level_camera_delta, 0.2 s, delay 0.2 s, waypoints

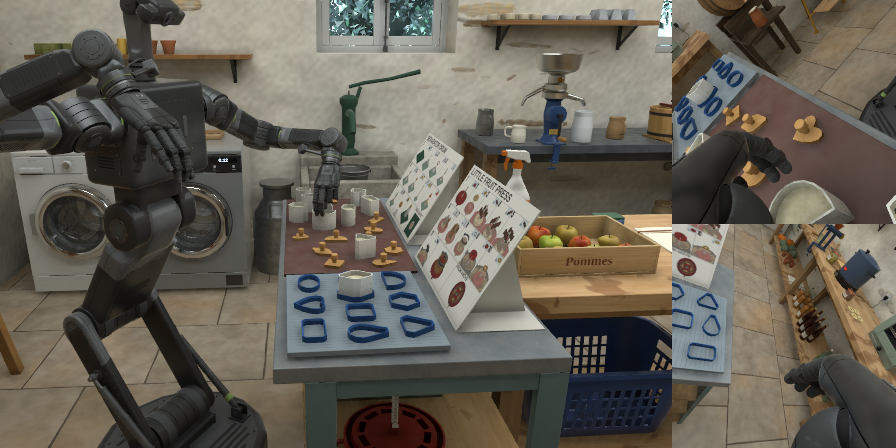R -309 224 972, 0 100 0, 90 0 -44, 96, tips 15 -12 123, 21 106 124, 4 106 125, -13 107 122, -28 104 102. L -42 510 1685, 0 100 0, 20 0 98, 60, tips 15 -9 124, 24 -84 126, 6 -84 126, -10 -40 66, -21 -39 59. Base. Camera 587, 0 32 95, 100 0 0

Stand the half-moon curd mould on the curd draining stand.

R500500500 L501514500499500500479t500488500i500511500m500512500r500500500l499500499 B500500500
